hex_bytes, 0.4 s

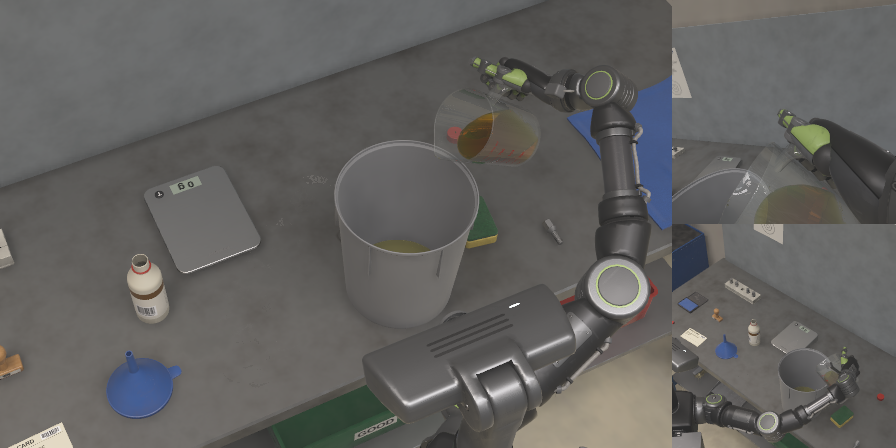R 236 1230 1147, -71 69 -11, -26 -11 96, 0, tips 62 87 73, 24 49 63, 6 53 59, -14 51 57, -33 49 54. Camera 1637, 0 81 59, 100 0 0

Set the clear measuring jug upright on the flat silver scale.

87F7D68378076697B3FFF800800800800800800800800800800800800800800800
